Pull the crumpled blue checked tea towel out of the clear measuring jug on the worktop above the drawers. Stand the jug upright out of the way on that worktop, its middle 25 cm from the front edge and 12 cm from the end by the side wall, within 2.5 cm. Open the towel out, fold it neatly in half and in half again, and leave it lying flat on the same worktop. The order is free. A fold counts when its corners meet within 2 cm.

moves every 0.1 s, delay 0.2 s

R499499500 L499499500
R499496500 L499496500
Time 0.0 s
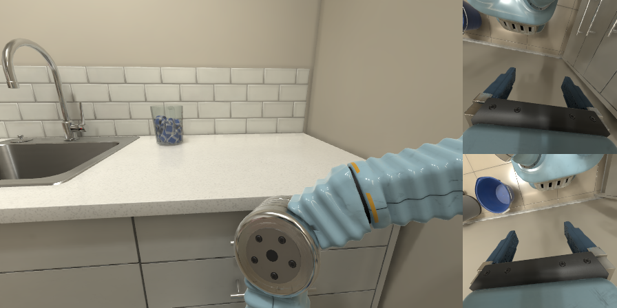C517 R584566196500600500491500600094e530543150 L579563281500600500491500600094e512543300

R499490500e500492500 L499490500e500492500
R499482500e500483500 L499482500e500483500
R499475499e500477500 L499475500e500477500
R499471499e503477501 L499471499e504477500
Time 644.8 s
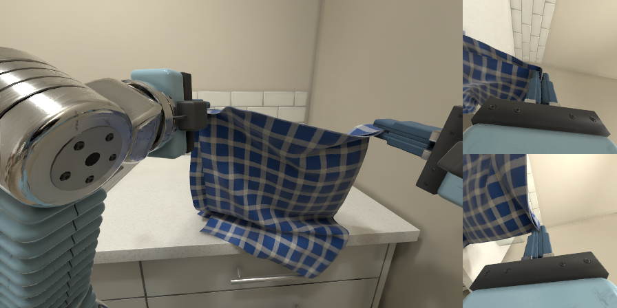C517 R552507320478485596503401486003e549545191 L485502333528502596500400502006e445576289

R501467495512511502500 L502468501506500498500
R500467495513511501500 L503468501507500498500e512486503
R501468495513512501500 L503468500507501498500e513486504
R501468495512512501500 L503468501506501498500e514485502
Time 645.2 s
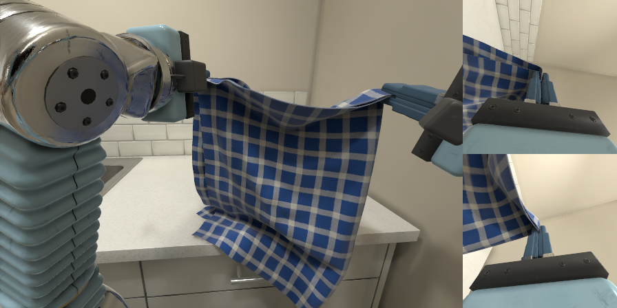C517 R552494318492471595502404471003e549545190 L485490334528494596498400494006e450570288

R503466493513511500500 L503468500506500498500e514485500
R503465491514510499500 L502468500507500498500
R504467492515509499500 L502469499507500498500
R502467492515508499500 L503470499507500498500
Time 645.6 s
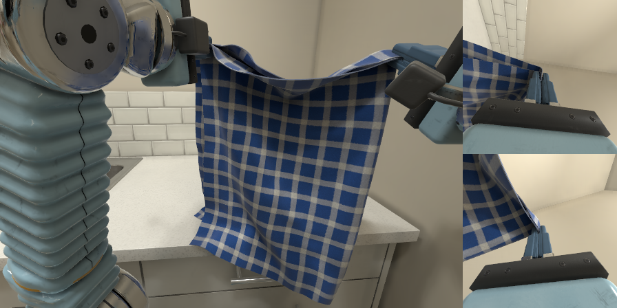C517 R553483316506455589496411455003e558550196 L487478335529486595496401486006e456564289

R501468492515507499500 L504470498507500498500
R500470492514507498500 L503470498507500498500
R500470492514507497500 L502470498507501498500
R499470493514506496500 L503470498507501498500
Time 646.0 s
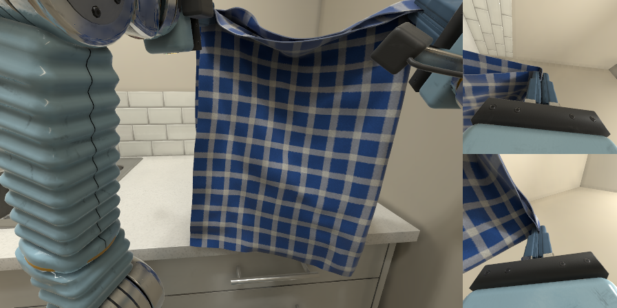C517 R554470313515439578490421440003e559553205 L488466335529477593493403478006e462558288

R500473494513505497500 L503473498507500498500
R500478494511505497500 L503477498506500498500
R499484495509504497500 L501482498505500498500
R498489497506503498500 L501487498
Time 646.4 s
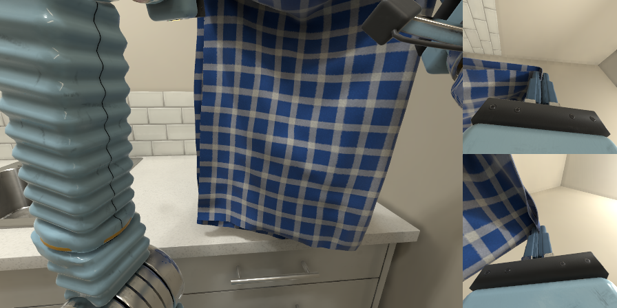C517 R554460311518426565481433428003e555556214 L489456334529469590491405470006e469553287

R499494499503501499500
R498496498 L500496498
L500498498501500500500
L500498499
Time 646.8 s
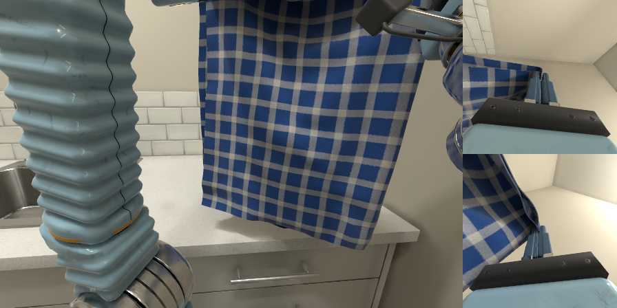C517 R554457310518422560478437425003e553557217 L489453334529466590490406468006e471552286

hold
hold
hold
hold
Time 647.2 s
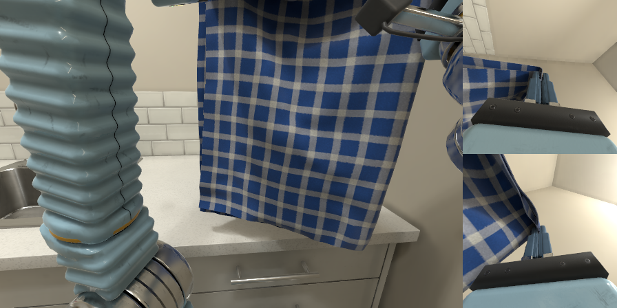C517 R554457310518422560478437425003e553557217 L489453334529466589490406468006e471552286

hold
hold
hold
hold
